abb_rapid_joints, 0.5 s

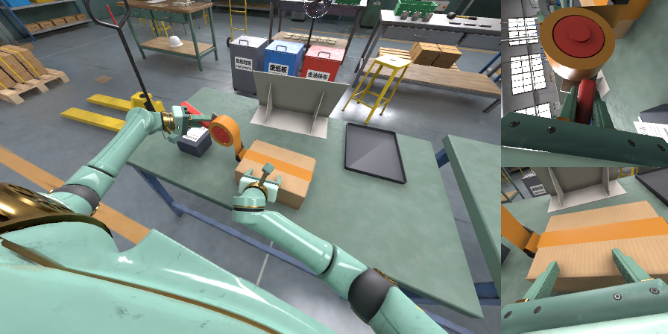R joints 41 -6 -79 89 6 -101 105, 462 133 879, 85 13 -51, 15 -99 0, 90. L joints 12 47 8 85 125 -63 -159, 548 414 960, 74 -60 -29, 0 44 -90, 22. Torso joints 329. Base. Head 25 52. Camera 137 32 1358, 56 26 -79, 43 -90 0
T_ROB_R: MoveAbsJ [41.0,-6.5,-79.4,89.4,6.5,-100.6,104.6], vmax, fine, tool0;
T_ROB_R: g_MoveTo 90.1;
T_ROB_L: MoveAbsJ [12.3,47.3,8.1,85.4,125.2,-62.8,-159.4], vmax, fine, tool0;
T_ROB_L: g_MoveTo 22.0;
Set_torso [328.5];
Set_base [0.0,0.0,0.0];
Set_head [25.4,52.0];

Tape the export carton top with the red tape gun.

T_ROB_R: MoveAbsJ [41.1,-6.2,-79.3,88.6,7.4,-99.9,104.3], vmax, fine, tool0;
T_ROB_L: MoveAbsJ [11.9,46.8,7.6,87.2,124.0,-61.4,-158.3], vmax, fine, tool0;
T_ROB_L: g_MoveTo 12.1;
Set_base [-0.1,0.1,0.0];
